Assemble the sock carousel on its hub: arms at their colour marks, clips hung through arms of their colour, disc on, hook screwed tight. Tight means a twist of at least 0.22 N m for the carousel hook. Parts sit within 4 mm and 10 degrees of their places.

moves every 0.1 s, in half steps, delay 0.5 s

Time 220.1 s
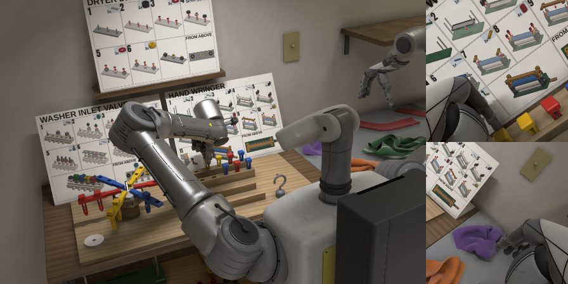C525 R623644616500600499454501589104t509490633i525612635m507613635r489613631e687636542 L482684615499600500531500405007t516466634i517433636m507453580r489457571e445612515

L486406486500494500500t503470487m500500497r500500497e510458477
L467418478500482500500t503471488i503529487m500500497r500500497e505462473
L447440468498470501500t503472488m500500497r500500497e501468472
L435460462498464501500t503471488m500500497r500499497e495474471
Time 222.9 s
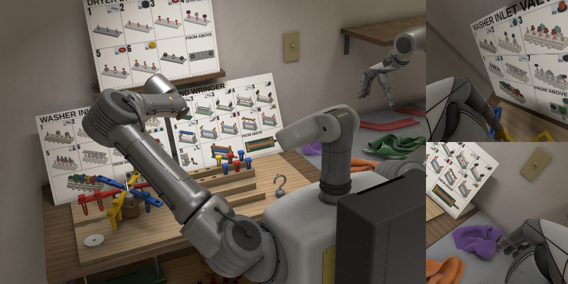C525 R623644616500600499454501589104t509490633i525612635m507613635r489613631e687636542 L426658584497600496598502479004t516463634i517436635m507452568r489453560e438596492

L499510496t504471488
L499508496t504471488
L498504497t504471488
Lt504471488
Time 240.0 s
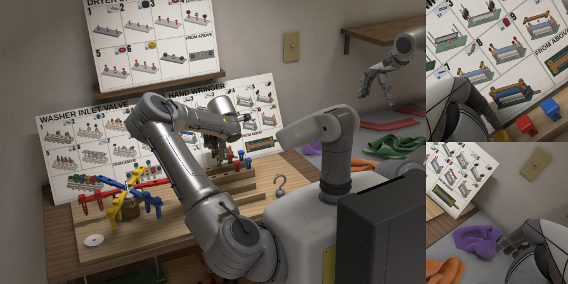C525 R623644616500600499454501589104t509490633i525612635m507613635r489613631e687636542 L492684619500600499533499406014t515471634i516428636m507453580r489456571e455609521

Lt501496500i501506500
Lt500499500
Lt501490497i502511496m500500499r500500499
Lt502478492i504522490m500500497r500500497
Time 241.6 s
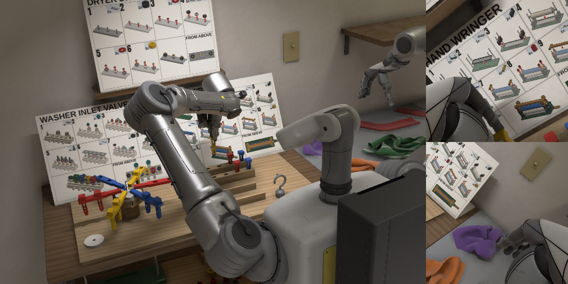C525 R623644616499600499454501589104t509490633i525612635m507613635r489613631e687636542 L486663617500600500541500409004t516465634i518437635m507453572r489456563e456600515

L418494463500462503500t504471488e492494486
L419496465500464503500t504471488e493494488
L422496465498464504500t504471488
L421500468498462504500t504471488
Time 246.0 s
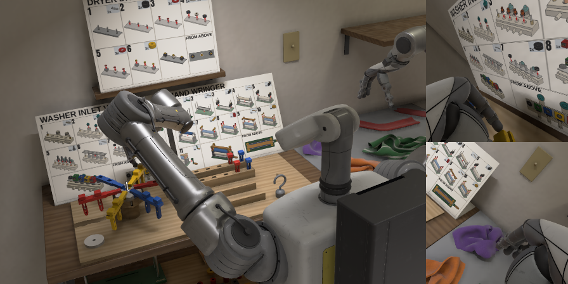C525 R623644616500600499454501589104t509490633i525612635m507613635r489613631e687636542 L428674595500600497599500483013t515470634i517431636m507452569r489454562e443602505

L566464506502526499500m500500502e518478496
L584478510502532499500m500500502e520480500
L587492510500534500500m500500502e517488505
L585502514502536499500m500500502e515494509
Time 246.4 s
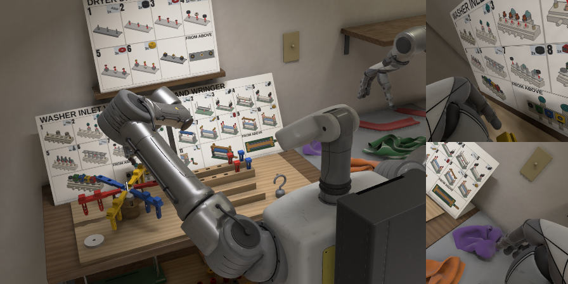C525 R623644616500600499454501589104t509490633i525612635m507613635r489613631e687636542 L428671595500600497599500483015t515471635i517428636m507452576r489456570e443601505

L586506516502536499500
L588506512500534497500
L591504510500534497500
L591506510502534499500e520498515
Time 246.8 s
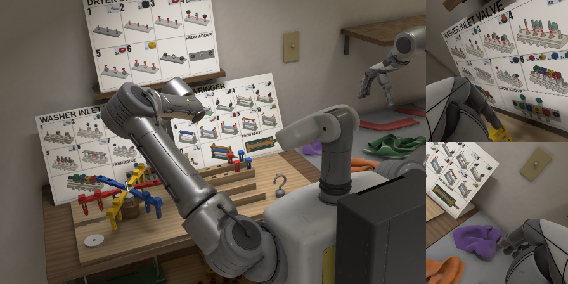C525 R623644616499600499454501589104t509490633i525612635m507613635r489613631e687636542 L443665597499600498594500465014t515470634i517428636m507453578r489456571e446596503

L590506511502536499500e522500518
L586510509500536497500e516504518
L583514506500536497500e513508520
L585520507500534497500e514512524
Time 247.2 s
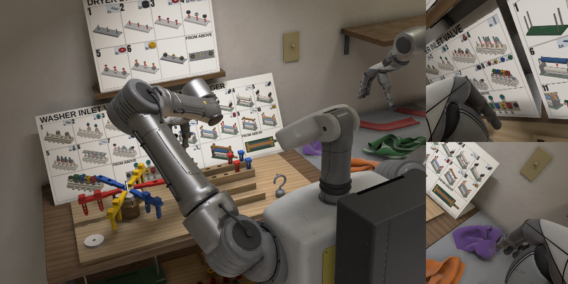C525 R623644616500600499454501589104t509490633i525612635m507613635r489613631e687636542 L462666600499600498581500442014t515470634i517428636m507453580r489456571e450595505

L585522512500534497500e518516529
L585526512500534497500e519520531
L579528509503534498500e516522530
L561526506502526499500
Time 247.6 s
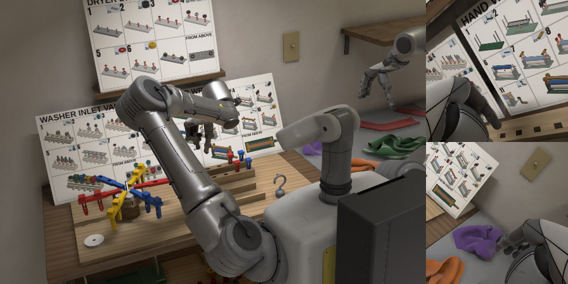C525 R623644616500600499454501589104t509490633i525612635m507613635r489613631e687636542 L481668603499600499563500422014t515470634i517428636m507453580r489456571e454595508

L540522502500516497500
L517512499500508497500
hold
L500498497
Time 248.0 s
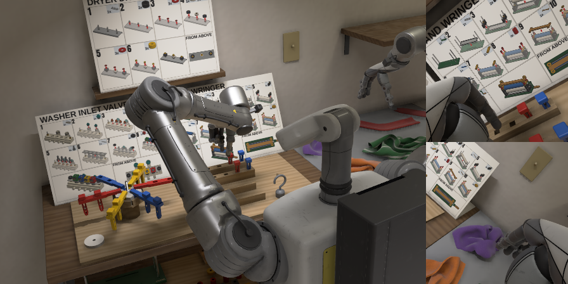C525 R623644616500600499454501589104t509490633i525612635m507613635r489613631e687636542 L500674605499600499541499409014t515470634i517428636m507453580r489456571e458597513

L500498497
L499500498
L496512498
L496524498
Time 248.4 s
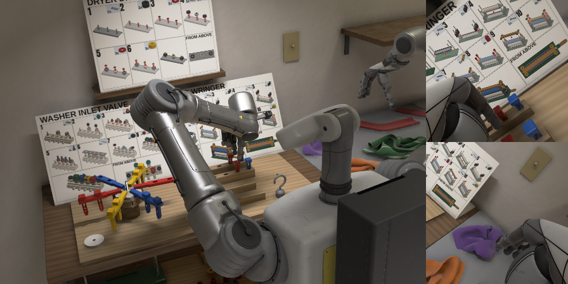C525 R623644616500600499454501589104t509490633i525612635m507613635r489613631e687636542 L508678606500600499531499405014t515470634i517428636m507453580r489456571e460600517

L496526498
L496522498
L498514497
L500508497
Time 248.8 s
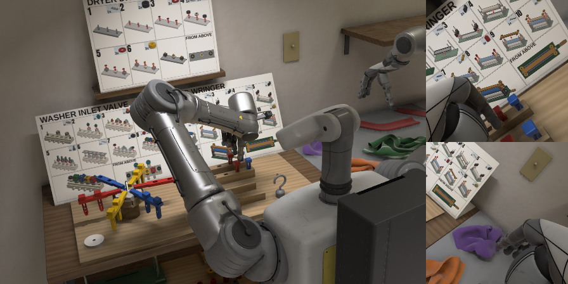C525 R623644616500600499454501589104t509490633i525612635m507613635r489613631e687636542 L508678606500600499531499405014t515470634i517428636m507453580r489456571e460600517

L500504497
hold
hold
Lt501498500i500502500
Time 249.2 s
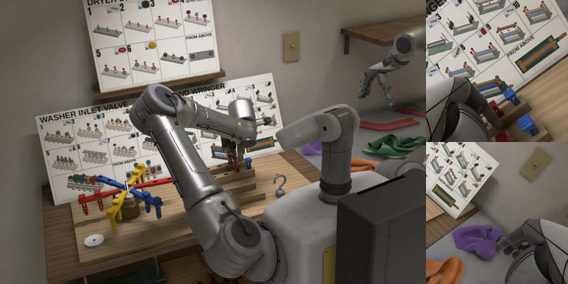C525 R623644616500600499454501589104t509490633i525612635m507613635r489613631e687636542 L507683606500600499531499405014t515470634i517428636m507453580r489456571e459603519

Lt501495500i500506500
Lt501495500
Lt501495500i500506500
Lt501495500i501506500
Lt500495498i501506498
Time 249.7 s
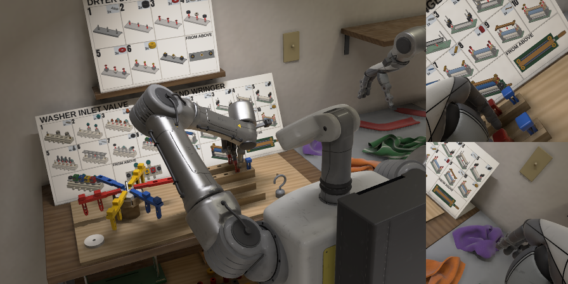C525 R623644616500600499454501589104t509490633i525612635m507613635r489613631e687636542 L507684606500600499531499405014t515470634i517428636m507453580r489456571e459604519

Lt502484494i503517493m500500497r500500498
Lt503473489i505527488r500500497
L500494497t503469487i505529486m500500497r500500497
L499472496t503470488m500500497r500500497e508486494
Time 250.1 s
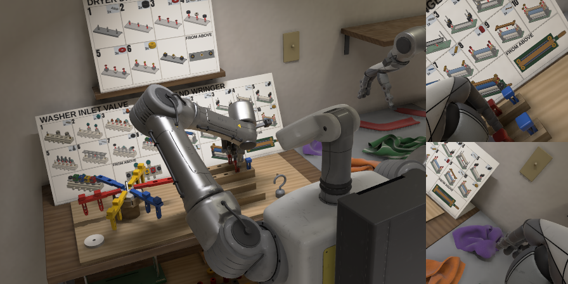C525 R623644616500600499454501589104t509490633i525612635m507613635r489613631e687636542 L507684606500600499531499405006t516465635i517434636m507453580r489456571e459604519

L496448495t503470488m500500497r500500497e509474485
L494420492t503470488m500500497r500500497e506464475
L484406487t503470487m500500497r500499497e498460466
L459412474501500502500t503470487m500500497r500499497e479464450
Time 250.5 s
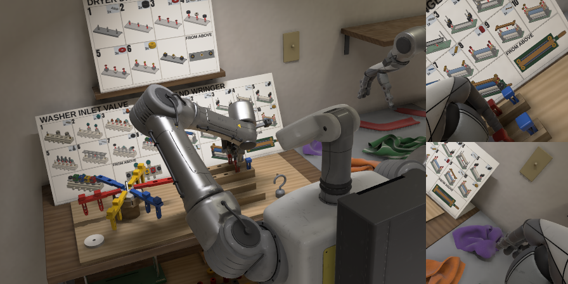C525 R623644616500600499454501589104t509490633i525612635m507613635r489613631e687636542 L507684606500600499531499405004t516464634i517436635m507452577r489456569e459604519

L432432459t503471487m500500497r500499497e459474441
L415452447t503471487m500500497e445482434
L410466441500500503500t503471488m500500497r500499498
L409476439t503471488m500499497
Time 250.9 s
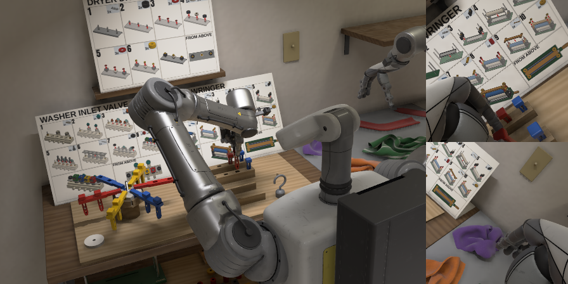C525 R623644616500600499454501589104t509490633i525612635m507613635r489613631e687636542 L506672606500600499531499405004t516464634i518436635m507452574r489456565e459599515

L410484441500498503500t503471488r500499499
L410494444t503471488e446508431
L410502446500500503500t504471488e451512431
L407502446t504471488e450518427
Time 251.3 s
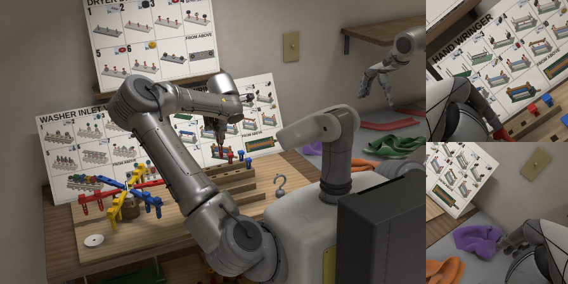C525 R623644616499600499454501589104t509490633i525612635m507613635r489613631e687636542 L492659597499600500531501405003t516463634i518436635m507452570r489455561e451592502

L404502443t504471488e452524426
L403504441501500502500t504471488e453526425
L408508445t504471488e460528430
L430510456t504471488
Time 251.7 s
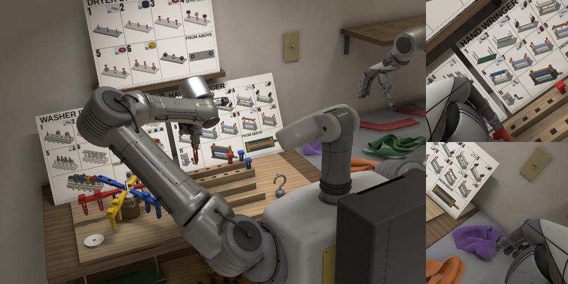C525 R623644616499600499454501589104t509490633i525612635m507613635r489613631e687636542 L472656585498600501532502405004t516463634i518436635m507451567r489454560e437593486

L455510472498500501500t504471488
L479504486t504471488
L495500494t504471488
Lt504471488
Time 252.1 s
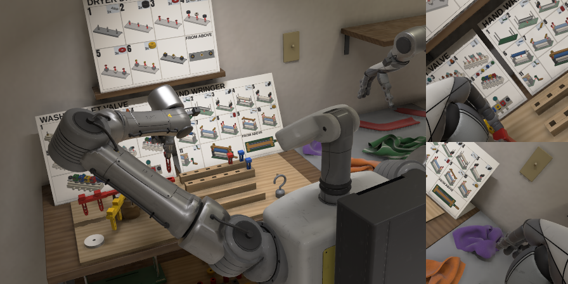C525 R623644616499600499454501589104t509490633i525612635m507613635r489613631e687636542 L452657574497600502531503405004t516463634i518436635m507451567r489454560e426597469

Lt504471488
L500498497500498500500t504471488
L502502499498496501500t504471488
L504504499497494502500t504471488
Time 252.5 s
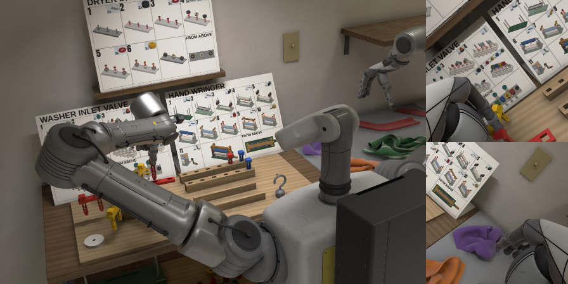C525 R623644616500600499454501589104t509490633i525612635m507613635r489613631e687636542 L443659569496600502531503405004t516463634i518436635m507451567r489454560e421601460

L502506499t504471488
L502508499498498501500t505471488
L499508498
L499510498
L500510497
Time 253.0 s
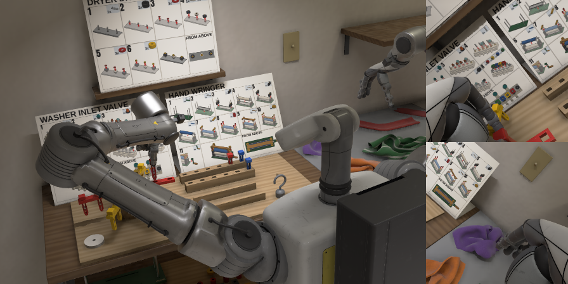C525 R623644616500600499454501589104t509490633i525612635m507613635r489613631e687636542 L443659569496600501532502405004t516463634i518436635m507451567r489454560e422601460

L500510497
hold
hold
hold
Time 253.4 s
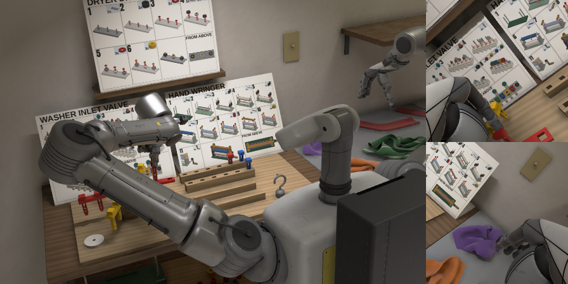C525 R623644616500600499454501589104t509490633i525612635m507613635r489613631e687636542 L444661569494600499534501406004t516463634i518436635m507451567r489454560e422601462

L498524497
L498548497
L496550498e491516512
L496536498
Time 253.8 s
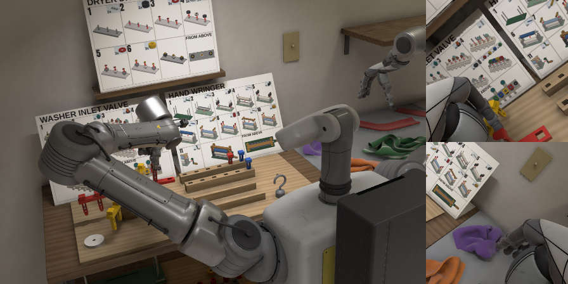C525 R623644616500600499454501589104t509490633i525612635m507613635r489613631e687636542 L444663569494600499534501406004t516463634i518436635m507451567r489454560e422602463

L498520497
L499512496t504477492i503522491
Lt501492498i500508498
Lt500501500i499500500
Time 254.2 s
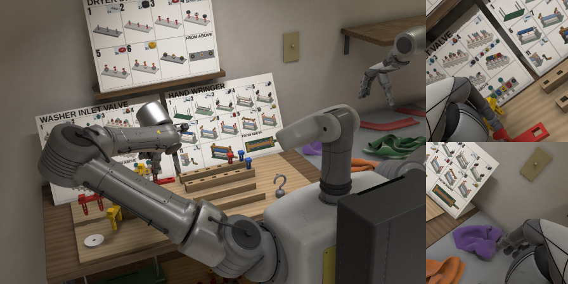C525 R623644616499600499454501589104t509490633i525612635m507613635r489613631e687636542 L444668569494600499534501406004t516463634i518436635m507451567r489454560e421604464

Li499500500
Li501500500
Lt500500499i501499499
Lt500502499i500497499
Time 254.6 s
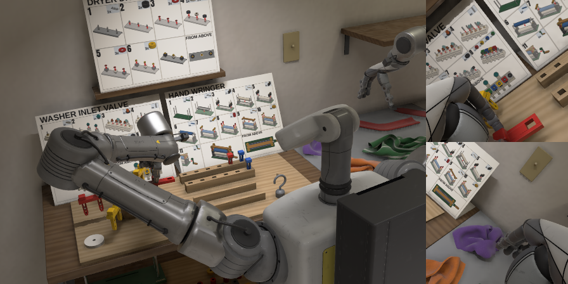C525 R623644616500600499454501589104t509490633i525612635m507613635r489613631e687636542 L443674569494600499534501406004t516464634i519436635m507451567r489454560e420606465

Lt499505500i499494499m500501504r500501503
Lm500502507r500502506
Li499498501m500502508r500503507
L500496497m500500507r500501506
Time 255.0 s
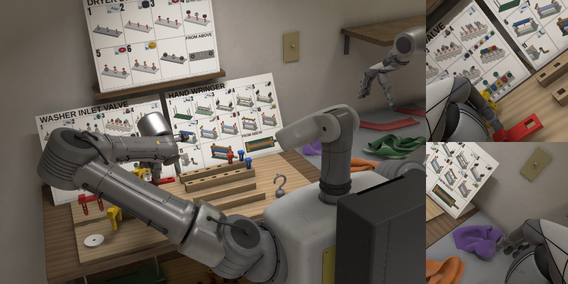C525 R623644616500600499454501589104t509490633i525612635m507613635r489613631e687636542 L443674569494600499534501406007t516466634i518434636m507451567r489454560e420606465

L503476500i499501500m500500505r500500505
L509458505r500500503
L535466531m500500502r500500502
L564484559500502497500e535476577
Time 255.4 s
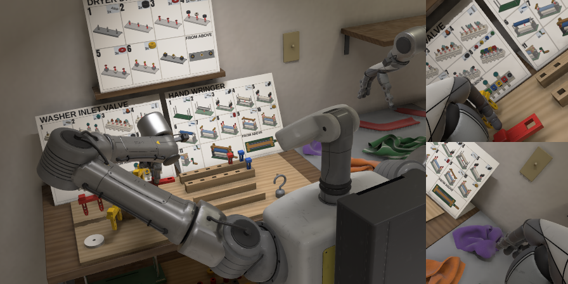C525 R623644616500600499454501589104t509490633i525612635m507613635r489613631e687636542 L443674569494600499534501406013t515470634i517428635m507452571r489455563e420606465

L578500576e544480595
L582506578500502497500e547488598
L582510575e551496597
L582510573503502498500e554502595
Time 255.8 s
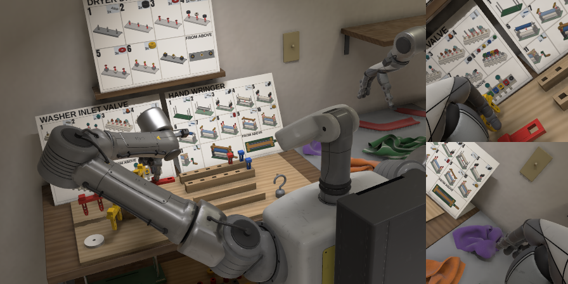C525 R623644616500600499454501589104t509490633i525612635m507613635r489613631e687636542 L444670570494600499534501406014t515471634i516429635m507453579r489456570e421604465

L582510575e557508592
L581510577503502498500e560512590
L582514575e564518587
L581518571502502496500e566522583
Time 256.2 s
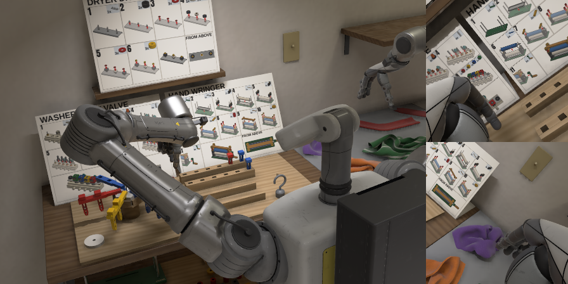C525 R623644616500600499454501589104t509490633i525612635m507613635r489613631e687636542 L460669585496600499533500406014t515471634i516428635m507453580r489456571e430600483

L580518569
L575516566
L559514553502502499500
L541508536
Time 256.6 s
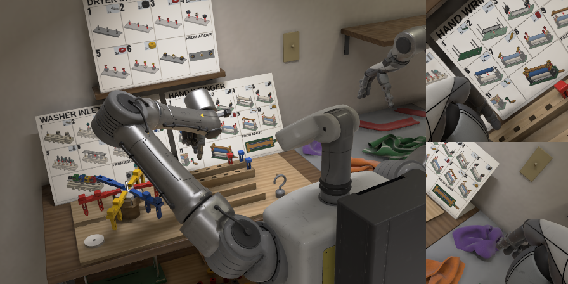C525 R623644616500600499454501589104t509490633i525612635m507613635r489613631e687636542 L478671602497600499532500405014t515471634i516428635m507453580r489456571e442600502

L519504518
L505500503
hold
hold
